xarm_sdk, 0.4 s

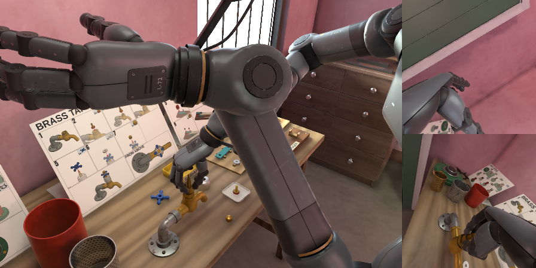R 545 -78 137, 0 0 -100, 90 43 0, 12, tips 17 34 122, 25 62 125, 6 63 124, -13 41 59. L 621 245 624, 93 -33 17, -33 -94 -2, 96, tips 17 13 122, 29 -106 123, 6 -107 125, -18 -107 121. Base. Camera 408 544 721, 14 -82 -55, -98 -18 0
right.set_servo_cartesian([545.1, -77.8, 136.7, 180.0, 0.0, 115.5])
right.set_gripper_position(107)
right.move_thumb(16.7, 34.0, 122.4)
right.move_index(24.9, 62.0, 124.7)
right.move_middle(5.6, 63.2, 124.5)
right.move_ring(-13.3, 40.6, 58.6)
left.set_servo_cartesian([621.5, 245.0, 624.1, -6.2, -80.1, 166.7])
left.set_gripper_position(850)
left.move_thumb(16.9, 12.6, 122.0)
left.move_index(29.1, -106.0, 123.5)
left.move_middle(5.6, -106.9, 124.6)
left.move_ring(-18.0, -107.0, 121.0)
base.move(0.0, 0.0, 0.0)

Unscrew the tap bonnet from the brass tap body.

right.set_servo_cartesian([544.9, -79.3, 135.5, 179.7, -0.1, 153.6])
right.set_gripper_position(0)
right.move_thumb(19.1, 53.1, 115.3)
right.move_index(23.9, 50.3, 120.7)
right.move_middle(5.6, 52.1, 120.1)
right.move_ring(-13.4, 42.3, 56.4)
left.set_servo_cartesian([621.1, 245.4, 624.3, -5.9, -80.0, 166.4])
